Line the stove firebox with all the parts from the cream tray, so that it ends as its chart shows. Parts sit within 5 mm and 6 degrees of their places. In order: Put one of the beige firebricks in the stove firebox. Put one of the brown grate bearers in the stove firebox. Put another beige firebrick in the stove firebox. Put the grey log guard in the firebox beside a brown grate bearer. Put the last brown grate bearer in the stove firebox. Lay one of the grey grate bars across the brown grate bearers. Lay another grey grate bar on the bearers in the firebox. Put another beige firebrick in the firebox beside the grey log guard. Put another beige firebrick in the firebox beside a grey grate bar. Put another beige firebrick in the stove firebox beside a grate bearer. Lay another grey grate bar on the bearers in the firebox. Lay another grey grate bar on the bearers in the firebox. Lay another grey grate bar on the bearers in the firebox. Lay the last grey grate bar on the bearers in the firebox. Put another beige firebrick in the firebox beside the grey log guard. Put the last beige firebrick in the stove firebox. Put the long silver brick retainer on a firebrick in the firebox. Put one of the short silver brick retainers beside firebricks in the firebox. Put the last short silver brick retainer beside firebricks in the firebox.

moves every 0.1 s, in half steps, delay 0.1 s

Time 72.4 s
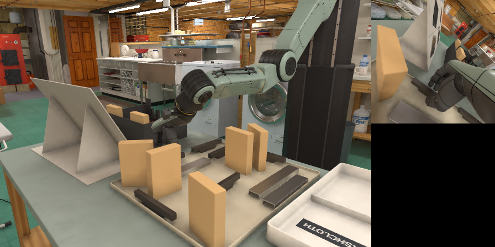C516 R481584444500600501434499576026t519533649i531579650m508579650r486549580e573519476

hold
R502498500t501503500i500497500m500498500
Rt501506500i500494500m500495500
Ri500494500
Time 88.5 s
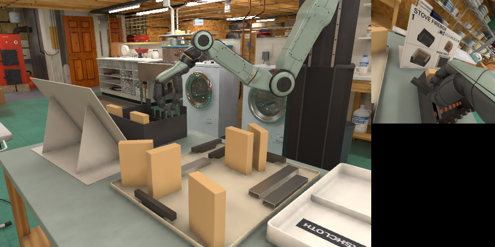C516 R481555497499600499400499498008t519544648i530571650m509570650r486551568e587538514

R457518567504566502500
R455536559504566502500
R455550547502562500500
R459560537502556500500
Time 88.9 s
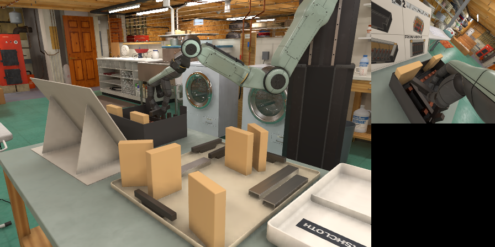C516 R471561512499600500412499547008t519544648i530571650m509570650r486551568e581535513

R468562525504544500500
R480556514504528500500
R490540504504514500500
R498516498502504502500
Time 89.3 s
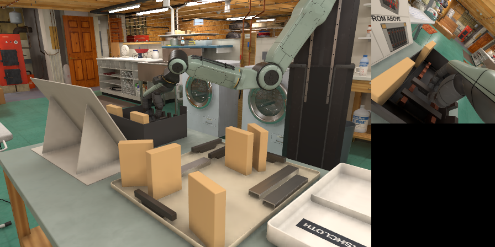C516 R465574518500600501429499571008t519544648i530571650m509570650r486551568e575531512

hold
R502498500
hold
hold
hold
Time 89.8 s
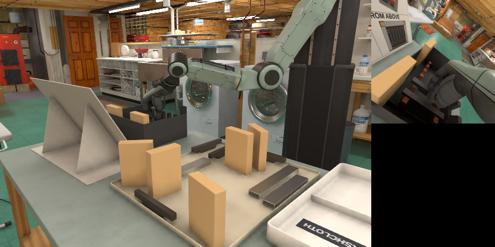C516 R465575517499600501430498571008t519544648i530571650m509570650r486551568e575531511

R500500500
hold
hold
hold
R500500500
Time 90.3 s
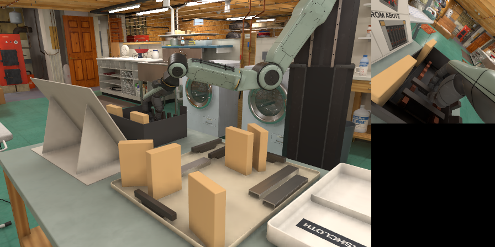C516 R465576517499600501430498571008t519544648i530571650m509570650r486551568e575531511

R500502500
R500506500
R500508500
R502506500
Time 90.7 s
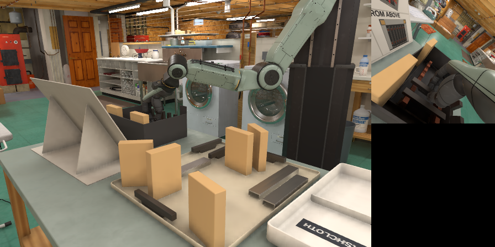C516 R464577517499600501430498571008t519544648i530571650m509570650r486551568e574531511

R502506498t503530487m497483491
R502508498
R502508500
hold
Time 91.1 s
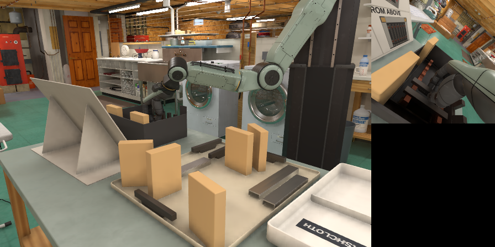C516 R465579517499600501430498571008t519544648i530571650m506570650r486551568e575531511

Rm501484492
R502500500
hold
Rt502523491i499488495m499487494
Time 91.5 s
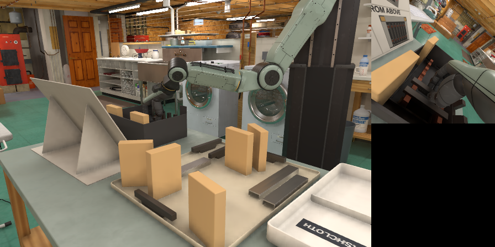C516 R465580518499600501430498571008t519544648i530571650m509570650r486551568e575532511

Rt500508498i499496499m499496498
Rt499500500i499500500m499500500
R500498498t500499500i499501500m499500500
R502498498t500499500m500500499
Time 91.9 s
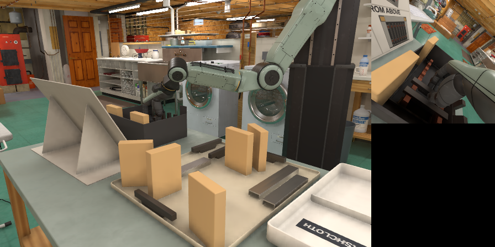C516 R465579518499600501430498571010t519543649i530572650m508572650r486551568e575531511

R502498498t500498499i500500499m500500499
R502496498t500496500i500502500m500502499
R500492498t500494500i500503499m500502499
R500488498
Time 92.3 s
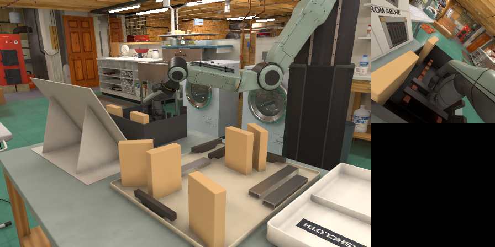C516 R465579517499600501430498571013t519542648i530574650m508574650r486551568e575531511

R502480500t500495501i500501500
R502470496i500498501
R508454482500502500500m500499501r500499502
R515440464498502500500r500498506
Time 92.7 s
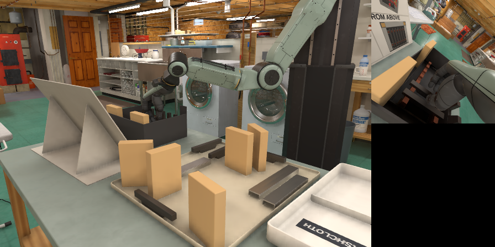C516 R465573517499600501430498571019t519537649i530575650m508575649r486551568e574531511

R525438436496502502500t501501500i501500500r500499506
R533440415496504502500r500499507
R538448399496504502500r500499506
R536456391496504504500m500501500r500499505
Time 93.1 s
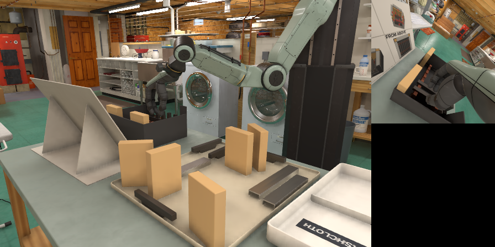C516 R471560501496600499432499573018t519537649i531574650m508574650r486549575e576531506

R532466385496504504500
R528472380496502502500
R520480374494502502500
R512486374494504504500
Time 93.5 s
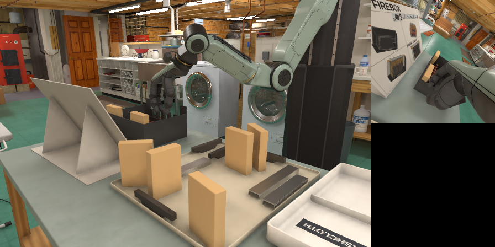C516 R478552476493600496433498575018t520537649i531575650m508575650r486549579e577530495

R508488374496504504500r500500501
R508488374496502504500
R508488372494502504500
R510490372494502504500
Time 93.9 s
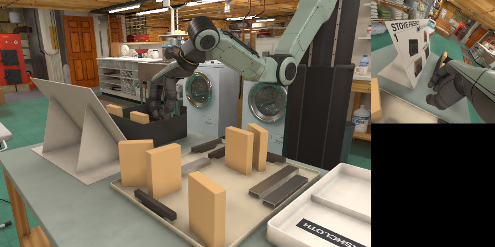C516 R480550447489599493436498577018t520537649i531575650m508575650r486549580e575523481

R510492374494502504500
R510496376494502506500
R508500384494502506500
R510504398494502504500
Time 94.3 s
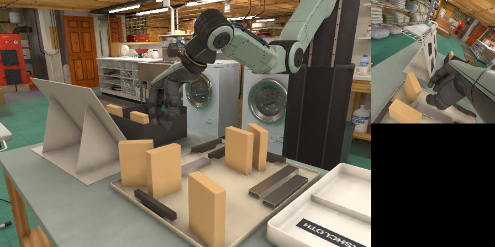C516 R482549419485598490437499578018t520537649i531575650m508575650r486549580e573512465

R507514430496502502500
R503522462
R500516486
hold
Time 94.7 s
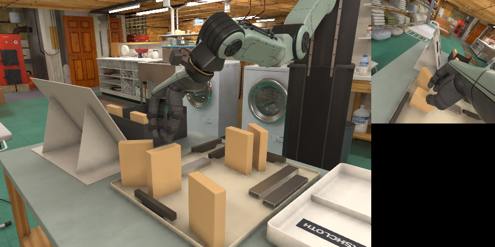C516 R484552405484598488439499579018t520537649i531575650m508575650r486549580e572500455

hold
R500500500
hold
R498506500t500497500i500503500m500503500
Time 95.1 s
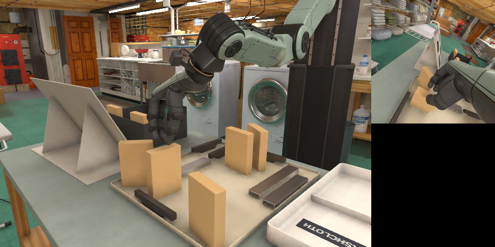C516 R484553405484598488438500579018t520537649i531575650m508575650r486549580e572501455

R496516498t500494500i500507500m500506500
R496522498t500491500i500509500m500509500
R500522498
R500528498
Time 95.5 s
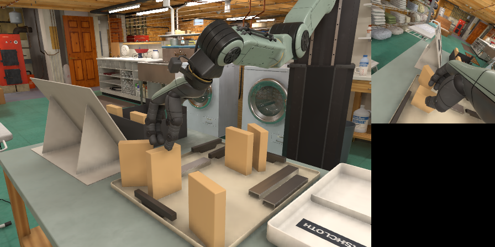C516 R483556405484598488438500579032t519531649i531582650m508582650r486549580e572500455

R500538498
R500532500
R500514500
hold
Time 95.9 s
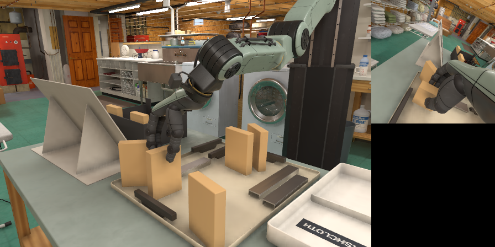C516 R483563404484598488438500579037t519528649i531584650m508585650r486549580e571499454

hold
R502500502t500503500i500497500m500497500
Rt500506500i500494500m500494500
hold
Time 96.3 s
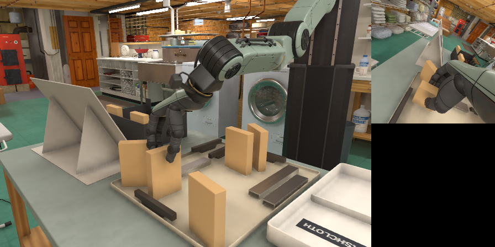C516 R483563405484598488438500579034t520530649i531583650m508583650r486549580e571499454

Rt500505500i500494500m500494500
Rt500504500i500494500m500494500
Rt500504500i500494500m500494500
Rt500505499i499496499m500497499
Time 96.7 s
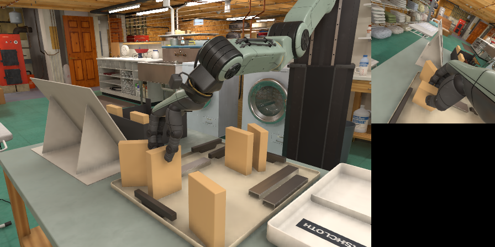C516 R483563405484598488438500579022t520535649i531576651m508576651r486549580e571499454

Rt501518495i498492497m500493496r500500497
Rt503530489i498487495m499488493r500500496
Rt504532487i498484494m499485493
R502498500t504532487i498483494m499484493r500500497
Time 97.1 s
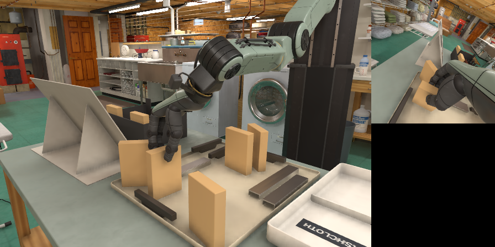C516 R483563405484598488438500579019t520537648i531575650m508575650r486549577e571499454

Rt503531488r500500497
R500496500r500500497
R500492500i497483494r500501497
R500486500r500501497
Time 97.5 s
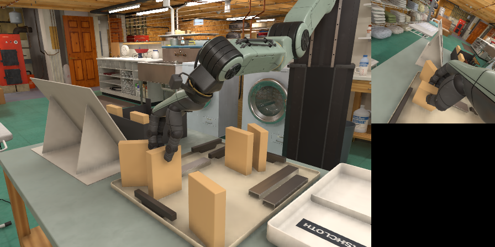C516 R483563405484598488438500579019t519537648i531575650m508575650r486549573e571499454

R500476500
R500464502t504531488r500501497
R502454502
R502468500
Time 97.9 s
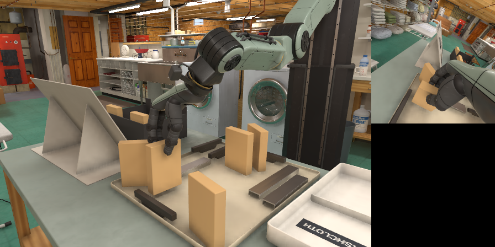C516 R483558405484598488438500579019t519537648i531575650m508575650r486550570e572500455

R500488500r500501498
R500496500
hold
R502492502
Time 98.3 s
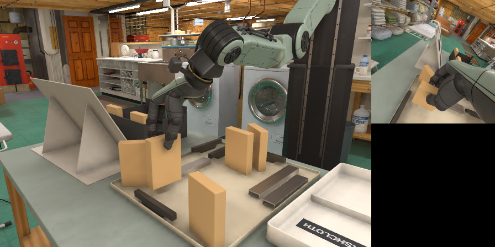C516 R483555405484598488438500579019t519537648i531575650m508575650r486551568e572500455

R510476512
R518462524500498500500
R523462540
R527468552
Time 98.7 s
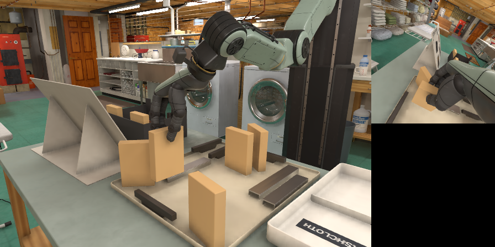C516 R486550408484598488438500578019t519537648i531575650m508575650r486551567e574505457

R527472560500498498500
R523470574
R516466592
R506464606500500498500
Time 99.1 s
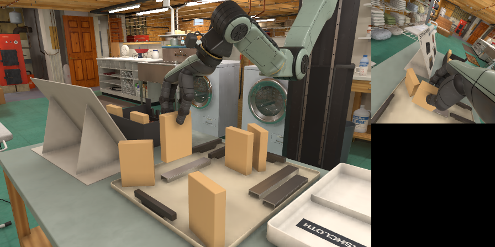C516 R491544423485598487437501577019t519537648i531575650m508575650r486551567e578517466

R498468614
R490472618
R484474620502498500500
R482476620
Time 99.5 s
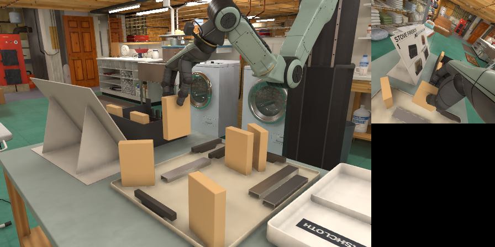C516 R490538448485598486436501577019t519537648i531575650m508575650r486551567e580525479

R482480620
R482482620502498500500
R482484622
R482490622502498502500
